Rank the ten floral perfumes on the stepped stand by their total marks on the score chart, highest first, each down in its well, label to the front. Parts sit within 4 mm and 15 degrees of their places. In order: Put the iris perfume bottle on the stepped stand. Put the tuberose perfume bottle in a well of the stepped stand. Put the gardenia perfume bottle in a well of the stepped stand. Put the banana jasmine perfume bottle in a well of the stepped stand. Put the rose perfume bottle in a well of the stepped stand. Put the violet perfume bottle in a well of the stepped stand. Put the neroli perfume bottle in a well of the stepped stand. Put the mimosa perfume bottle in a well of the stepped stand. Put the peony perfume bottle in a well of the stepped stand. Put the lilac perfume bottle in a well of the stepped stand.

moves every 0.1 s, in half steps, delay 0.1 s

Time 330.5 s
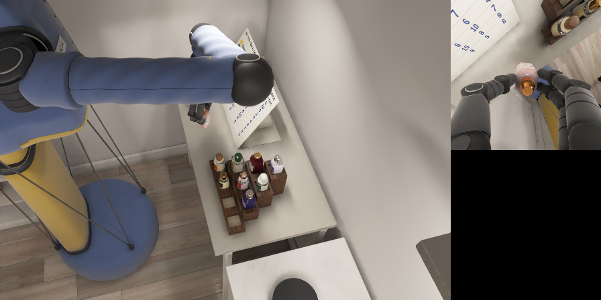C557 R480819500498600495450495413038t500470676i515531678m485531678e511681414

R503492469498538500500
R499494470500538500500
R501492471500538500500
R501492471500538500500
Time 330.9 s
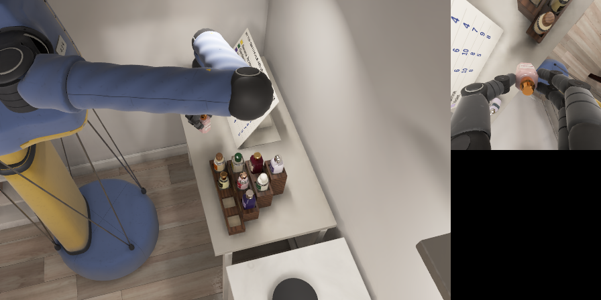C557 R481818493497600496428495431038t500470676i515531678m485531678e510683405

R503490471498538500500e493500455
R503492469498538500500e491502457
R503492471500538500500e489502455
R503492471500538500500e488506451
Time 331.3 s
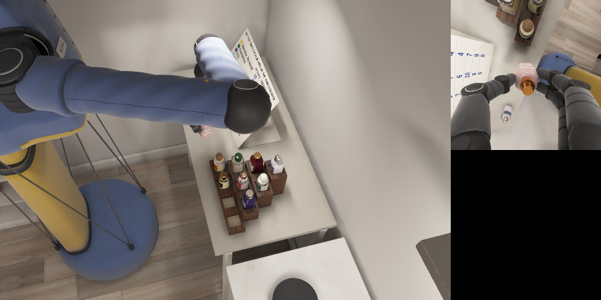C557 R482817486496600497411495454038t500470676i515531678m485531678e508683396

R503490471500538500500e488504449
R503492469500538500500e487500447
R503492469500538500500
R503492471498538500500
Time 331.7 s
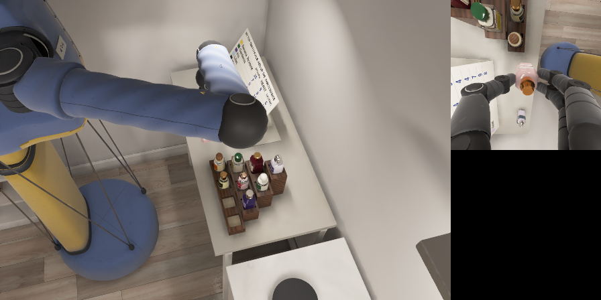C557 R483816480495600498402495481038t500470676i515531678m485531678e505683386

R503490471498538500500
R503490469500540500500
R502492465500540500500
R502494463500538500500
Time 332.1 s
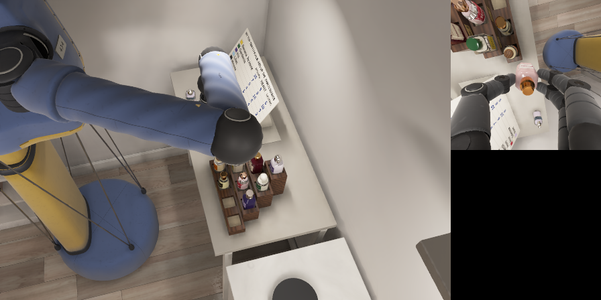C557 R484814472494600500401494511038t500470676i515531678m485531678e502684376

R506494461500538498500e477498443
R507494458500538498500
R511494454498538500500
R512496449498538500500
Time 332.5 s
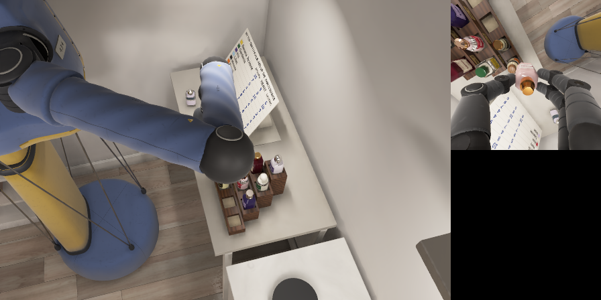C557 R487814463495600501408495538038t500470676i515531678m485531678e497684364

R514496449500538500500
R514496449500538500500
R514496447500538500500
R514498447500538500500e460500440
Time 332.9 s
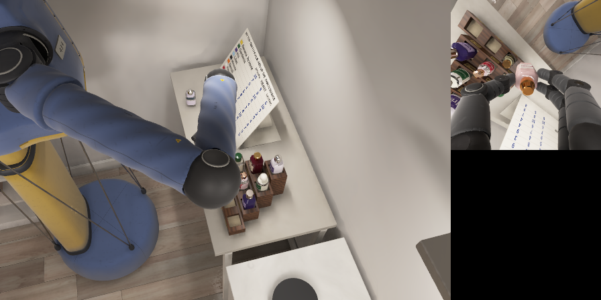C557 R490814451495600503422494563038t500470676i515531678m485531678e489686351

R514498447500538500500e458500442
R512496447498538498500
R511498445498538498500
R514498447500538500500
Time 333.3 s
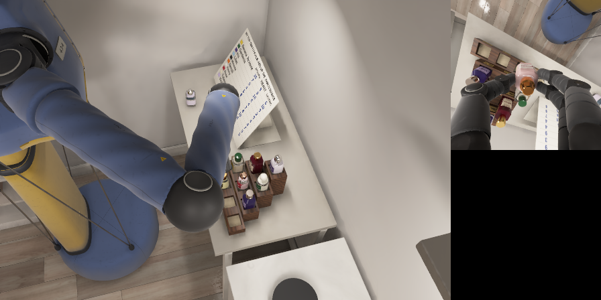C557 R493814439496600504443495582038t500470676i515531678m485531678e480686339

R514502447500538500500
R514506449500536500500
R522522458498530500500e473512468
R527540469498524498500e488520486
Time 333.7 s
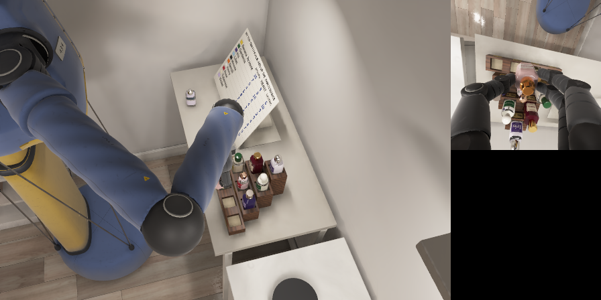C557 R497817429497600505466494594038t500470676i515531678m485531678e472689330

R530552483500514498500e497524496
R525556492500508500500e505524503
R522550498e512524510
R516546501500502498500e509524509
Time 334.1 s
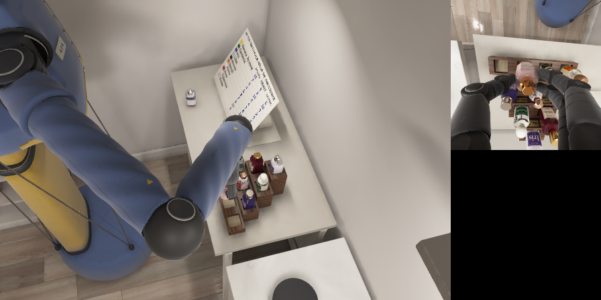C557 R503829426497600505474495596038t500470676i515531678m485531678e474694332

R509538503e507518507
R500532502
R499524504
R499520506
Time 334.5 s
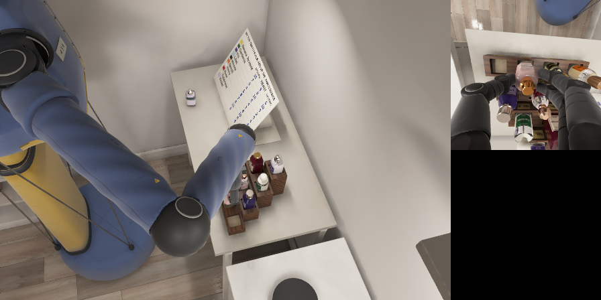C557 R505838426497600505474495597038t500470676i515531678m485531678e476697334

R499514504
R498508502
hold
R496496503
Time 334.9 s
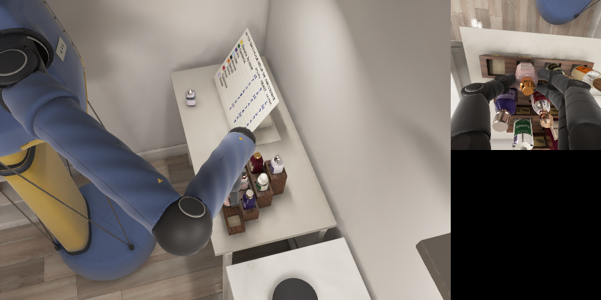C557 R505840426498600505474495597038t500470676i515531678m485531678e477699335

hold
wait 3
R498498500
R498500500
R496500501
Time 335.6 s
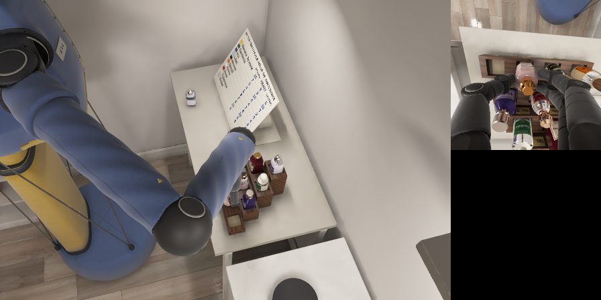C557 R505841426498600505474495596038t500470676i515531678m485531678e477699335

R496500501
R496502499
R496504499
R498504500
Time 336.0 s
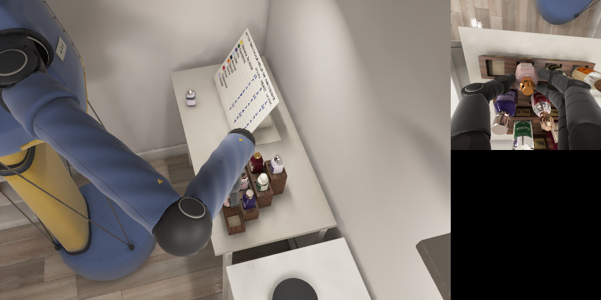C557 R505842426498600505474495597038t500470676i515531678m485531678e477700335

R498504500
R498504502
R496504503
R496504503
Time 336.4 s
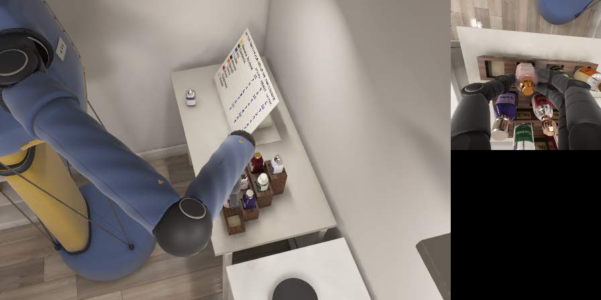C557 R505844426498600505474495596038t500470676i515531678m485531678e477701335

R498502500
R498500500
R498500500
R496500503
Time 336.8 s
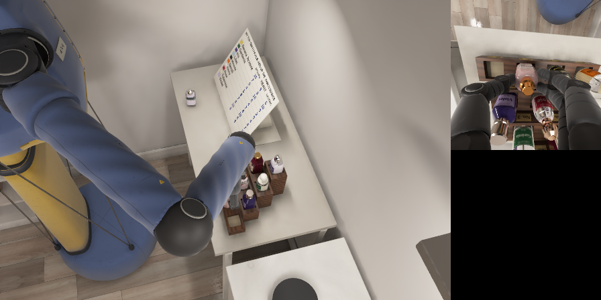C557 R505845426498600505474495596038t500470676i515531678m485531678e477701335

R498496500
R498496500
R498496502
hold
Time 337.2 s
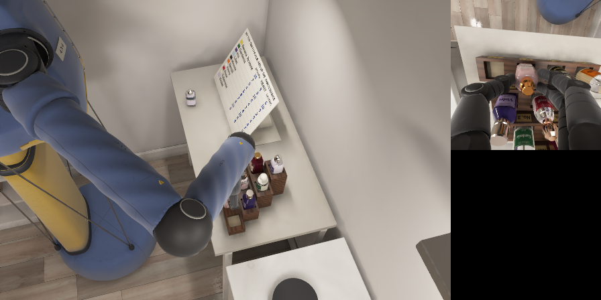C557 R505845426498600505474495596038t500470676i515531678m485531678e477701335

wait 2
Rt500514496i500489497m500488497
R496498501t500506499i500495499m500495499
Rt500499500i500501500m500501500
Rt500498500i500502500m500502500
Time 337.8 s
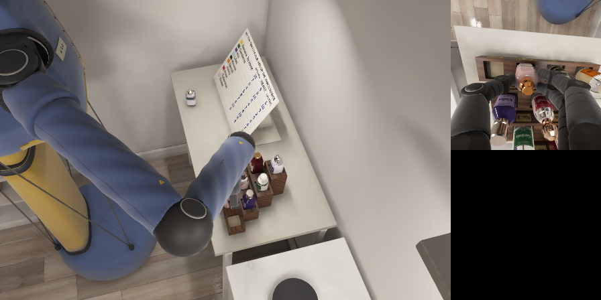C557 R505845426498600505474495596039t500470677i515531678m485531678e477701335

Rt500497500i500503500m500503500
R498498502t500497500i500503500m500503500
Ri500503500
Rt500497500i500501500m500501500
hold
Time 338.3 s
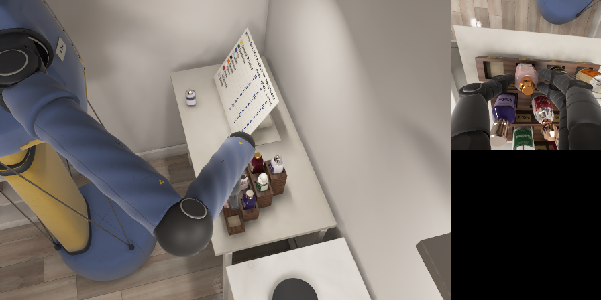C557 R505845426498600505474495596047t500465677i515535678m485535678e477701335

R496494501
R498490500t500499500
R498482502
R496474503
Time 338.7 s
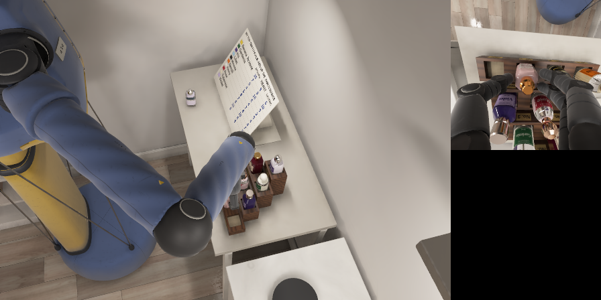C557 R505843426498600505474495597049t500464677i515535678m485535678e477701335

R496466503
R498458502
R498452502
R496450501
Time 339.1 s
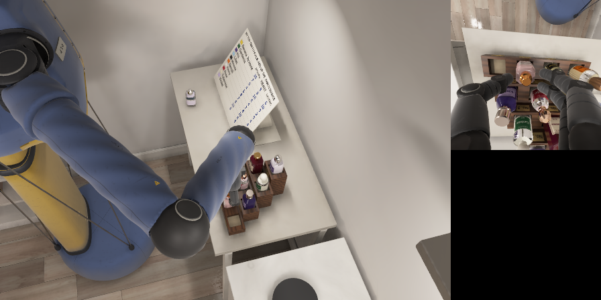C557 R505835426498600505474495596049t500464677i515535678m485535678e475697333

R498456500e492480489
R498466500e495484495
R498476502e498488498
R498482502
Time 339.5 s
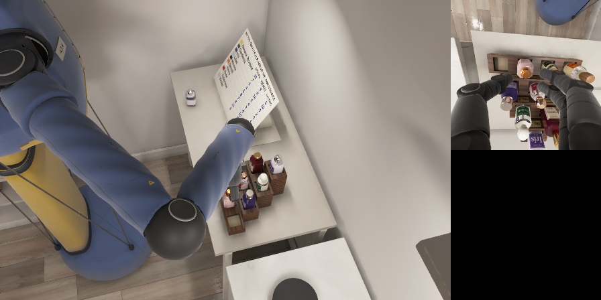C557 R505828426498600505474495596049t500464677i515535678m485535678e474694331

R498488502
hold
hold
R493496505t500502500i500499500m500498500
R488492512t500505500i500495500m500495500
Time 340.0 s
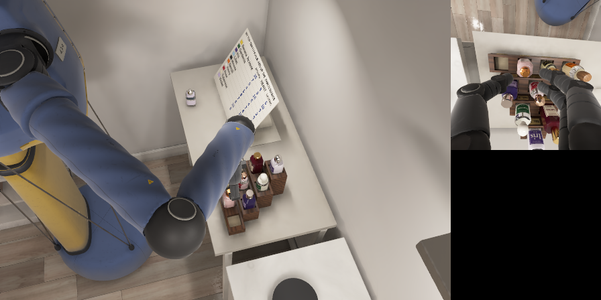C557 R505827426498600505474495596049t500464677i515535678m485535678e474693331

R479486520m500495500
R470482527t500504500i500495500m500496500
R460480539t500503500i500498500
R458478551500502500500t500508498i500495499m500494499
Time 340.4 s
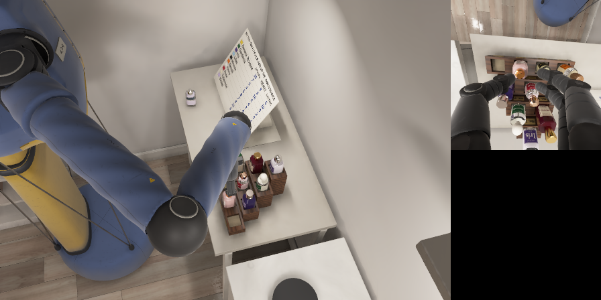C557 R500825430498600505474495597039t500469677i515530678m485530678e476693334

R457482570500506500500t500501500i500499500m500499500
R459486586500510500500t500499500e551496565
R465494597498512500500e562498583
R466500603498514500500e564508593
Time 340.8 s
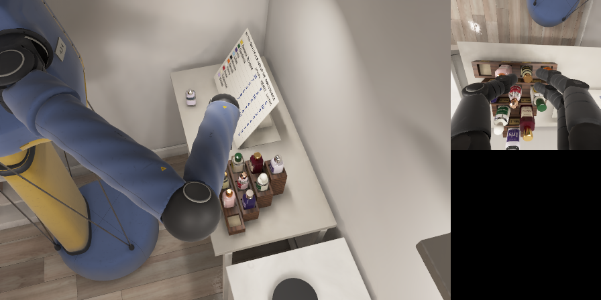C557 R492822446499600505480495598035t500471676i515528678m485528678e487692348

R466504603500514500500e560514596
R468502600500516500500e554512597
R470500600500516500500e551512599
R470496604500514500500e547510604
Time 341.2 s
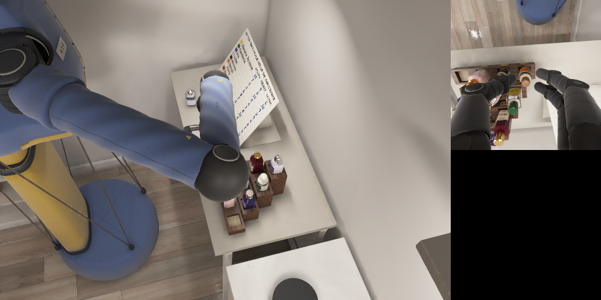C557 R485823468499600503491497600036t500470676i515528678m485528678e500694371

R470498604500514500500e541514605
R468500602500516500500e535512606
R468498602500516500500
R468496604500514500500
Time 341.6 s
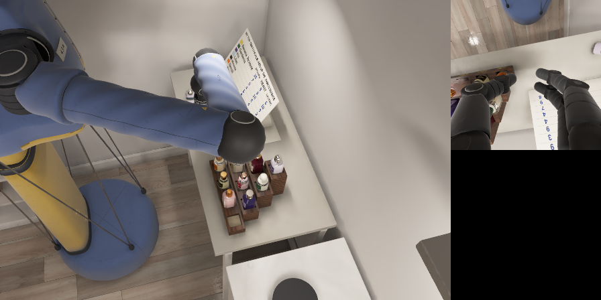C557 R480823490499600503502497600036t500470676i515528678m485529678e509696396

R470498604498514500500
R472498602498516500500e514514609
R472498602500516500500e509508604
R468498600500516498500
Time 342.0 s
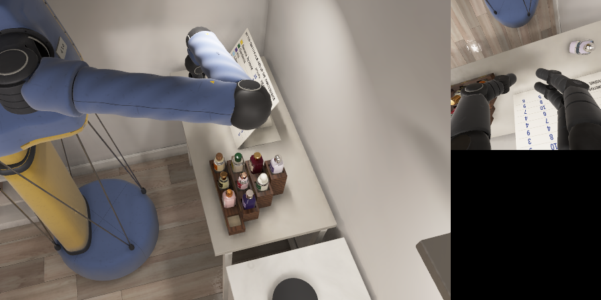C557 R474823512499600501514499599036t500470676i515529678m485529678e512698421

R468498600500514498500e500492611
R470498600500514500500e495468618
R471500596500514500500e490482603
R472504590500514500500e488508587
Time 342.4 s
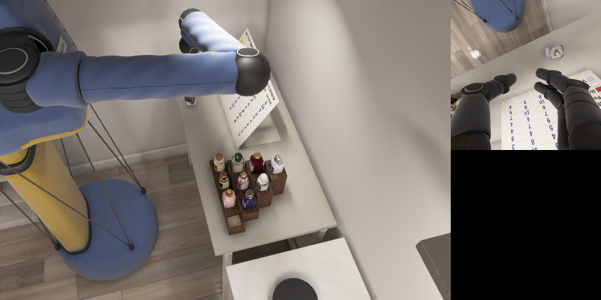C557 R468823533499600501525500597036t500470676i515529678m485529678e511695447

R476512577500512500500
R478526566500510500500
R482538552
R485548535502504500500
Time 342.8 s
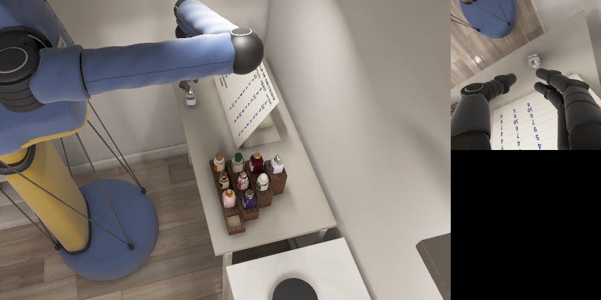C557 R464827549499600500533500594036t500470676i515529678m485529678e508701462

R493550517e493538517
R497548507
R498542502
R496536501
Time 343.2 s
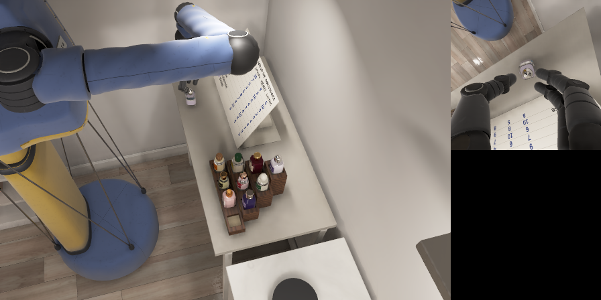C557 R463838552499600500534500594036t500470676i515529678m485529678e507709465

R498528500500500498500
R498522502
R496516503
R496508501
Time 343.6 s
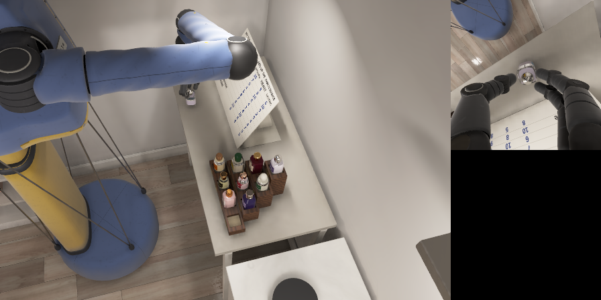C557 R462844552500600500534500594036t500470676i515529678m485529678e506713466

R498502500
hold
R498498502
hold
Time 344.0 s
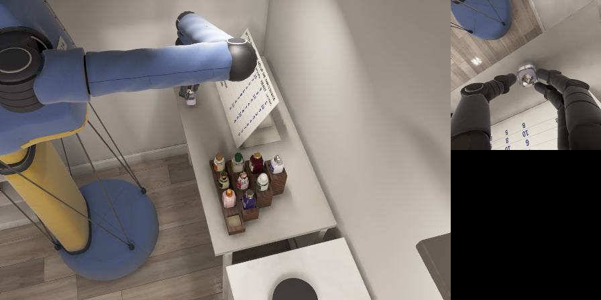C557 R462845552500600500534500594036t500470676i515529678m485529678e506713465

hold
Rt500508500i500492500m500492500
Rt500511500i500489500m500488500
R498496500t500511500i500488500m500488500
Rt500499500i500501500m500501500
Rt500502498i500501499m500498498
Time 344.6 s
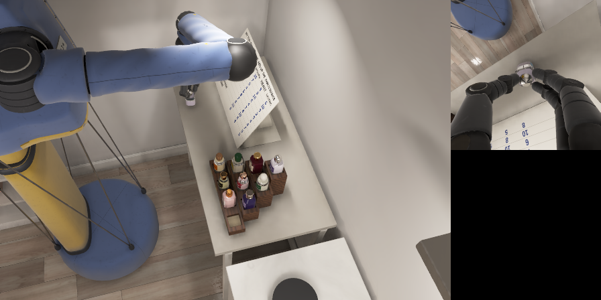C557 R462845552500600500534500594022t500477677i515520679m485523680e506713465

Rt500503497i500501498m500498497
Rt500509497i500494498m500492497
Rt500509498i500494499m500491498
Rt500509498i500494499
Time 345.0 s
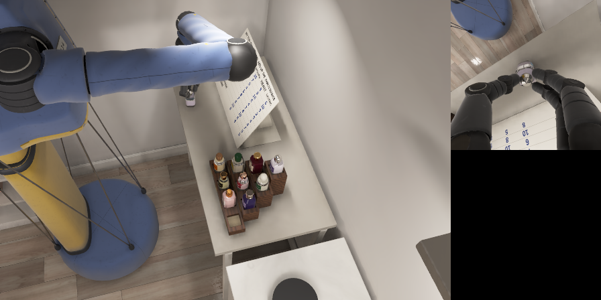C557 R463845552500600500534500594018t500479675i515519677m485521677e506713465

hold
Ri500494498
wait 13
R498500502
hold
hold
R498498500t500509497i500493498m500495499
R498496500t500510496i500492497m500494498
R498492500i500491497m500493498
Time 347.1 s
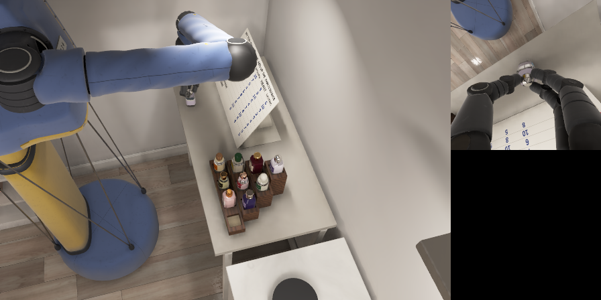C557 R463845552500600500534500594016t500480676i515519677m485518677e506713465

R498488500t500510496
R498488500
R496488501
R496488501
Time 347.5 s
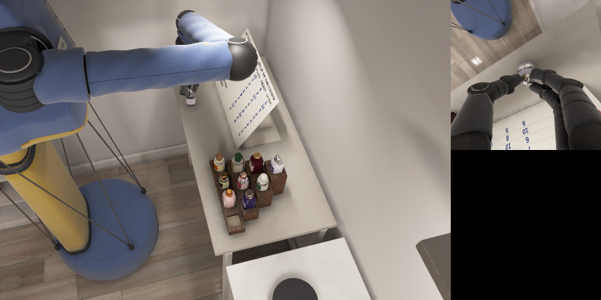C557 R463843552500600500534500594015t500481675i515519677m485518677e506712465

R498490500e502492498
Re500496500
hold
hold
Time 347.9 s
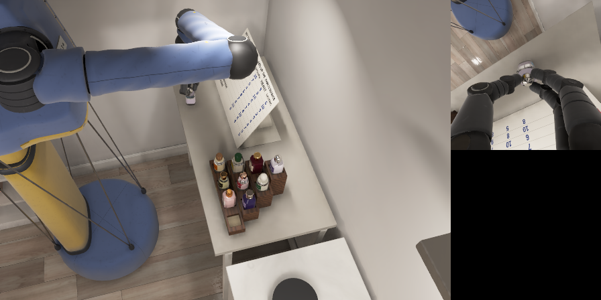C557 R463842552500600500534500594015t500481675i515519677m485518677e506711465

hold
R498494498
R499488494500496500500
R502480486500492500500
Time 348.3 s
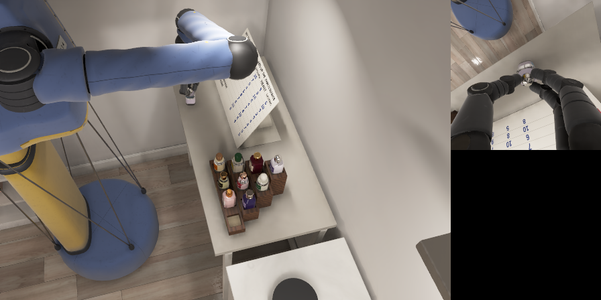C557 R463841551500600500532500595015t500481675i515519677m485518677e507710464

R502476477500488500500
R503476469500484500500
R504478463500480500500e511472466
R507482456500476500500e512470460
